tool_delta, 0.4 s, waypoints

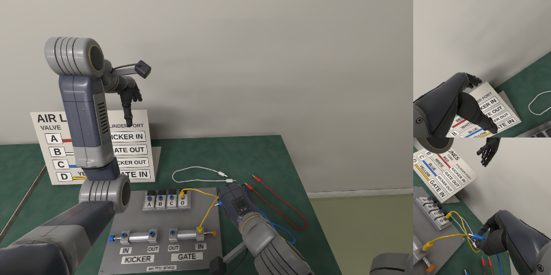R 51 520 226, -9 91 41, -38 -41 83, 2, tips 15 34 124, 16 59 126, 7 44 68, -10 42 60, -21 40 55. L -219 352 438, 0 100 0, 5 0 -100, 96, tips 15 12 123, 21 -106 124, 4 -106 125, -13 -107 122, -28 -104 102. Base. Camera 695, 0 74 68, 100 0 0

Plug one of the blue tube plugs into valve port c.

R546547514491476453498t500505499i501495499m500500500r500500500l501500500 L500500500 B500500500
